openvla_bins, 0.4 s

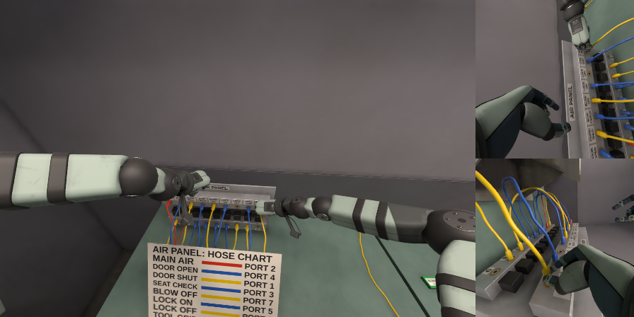R 94 219 660, -6 36 93, -99 -11 -2, 0, tips 13 31 103, 14 45 105, 5 38 53, -8 37 47. L -131 107 531, -28 50 82, -71 47 -53, 17, tips 12 -19 105, 13 -60 105, 5 -36 62, -8 -34 55. Base. Camera 1595, 0 -82 -58

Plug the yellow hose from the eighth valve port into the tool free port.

128 126 130 129 128 128 0 128 128 128 128 128 128 128 128 128 128 128 128 128 128 128 128 128 128 55 128 128 128 128 128 128 128 128 128 128 128 128 128 128 128
